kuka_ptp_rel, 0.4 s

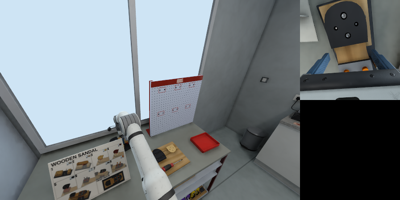R joints -5 62 63 0 55 -89, 756 61 105, 0 0 -100, 100 7 0, 104. Torso joints 560. Base. Camera 8 112 843, 82 -38 -43, -42 -91 0

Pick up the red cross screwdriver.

PTP_REL {A1 1.61, A2 -7.56, A3 10.17, A4 -3.47, A5 -2.59, A6 0.59}
GRIP(60.1)
